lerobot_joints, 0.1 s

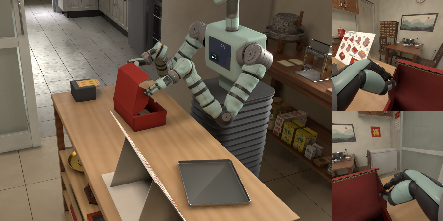R joints 34 14 -17 125 26 -112 126, 543 -130 181, 60 47 -65, 66 -75 7, 0, tips 18 36 103, 18 52 108, 1 43 106. L joints 38 12 -22 121 24 -115 132, 546 94 184, 60 -47 -65, -66 -75 -7, 0, tips 18 -36 103, 18 -51 108, 4 -45 105. Torso joints 246. Base. Camera 1242 1450 877, -45 -77 -46, -87 48 5
{"right_j1.pos": 34.3, "right_j2.pos": 13.9, "right_j3.pos": -16.9, "right_j4.pos": 124.6, "right_j5.pos": 26.3, "right_j6.pos": -112.0, "right_j7.pos": 126.4, "right_grip.pos": 0, "right_thumb_x.pos": 18.3, "right_thumb_y.pos": 36.3, "right_thumb_z.pos": 102.9, "right_index_x.pos": 17.9, "right_index_y.pos": 52.2, "right_index_z.pos": 107.8, "right_middle_x.pos": 0.9, "right_middle_y.pos": 43.4, "right_middle_z.pos": 105.5, "left_j1.pos": 38.2, "left_j2.pos": 11.6, "left_j3.pos": -22.1, "left_j4.pos": 121.3, "left_j5.pos": 24.4, "left_j6.pos": -115.0, "left_j7.pos": 131.8, "left_grip.pos": 0, "left_thumb_x.pos": 18.3, "left_thumb_y.pos": -35.6, "left_thumb_z.pos": 103.1, "left_index_x.pos": 17.6, "left_index_y.pos": -51.4, "left_index_z.pos": 107.5, "left_middle_x.pos": 3.8, "left_middle_y.pos": -45.3, "left_middle_z.pos": 105.1, "t1.pos": 246.4, "forward.pos": 0.0, "left.pos": 0.0, "turn_left.pos": 0.0}

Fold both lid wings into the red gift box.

{"right_j1.pos": 30.0, "right_j2.pos": 17.0, "right_j3.pos": -20.9, "right_j4.pos": 127.1, "right_j5.pos": 23.0, "right_j6.pos": -105.0, "right_j7.pos": 126.9, "right_grip.pos": 0, "right_thumb_x.pos": 18.2, "right_thumb_y.pos": 66.3, "right_thumb_z.pos": 83.8, "right_index_x.pos": 14.8, "right_index_y.pos": 18.7, "right_index_z.pos": 91.2, "right_middle_x.pos": 4.7, "right_middle_y.pos": 31.6, "right_middle_z.pos": 98.7, "left_j1.pos": 34.1, "left_j2.pos": 15.0, "left_j3.pos": -27.1, "left_j4.pos": 124.0, "left_j5.pos": 20.3, "left_j6.pos": -108.4, "left_j7.pos": 133.0, "left_grip.pos": 1, "left_thumb_x.pos": 18.0, "left_thumb_y.pos": -65.9, "left_thumb_z.pos": 84.5, "left_index_x.pos": 15.0, "left_index_y.pos": -19.4, "left_index_z.pos": 91.3, "left_middle_x.pos": 4.4, "left_middle_y.pos": -33.6, "left_middle_z.pos": 98.0, "t1.pos": 245.8, "forward.pos": 0.0, "left.pos": 0.0, "turn_left.pos": 0.0}
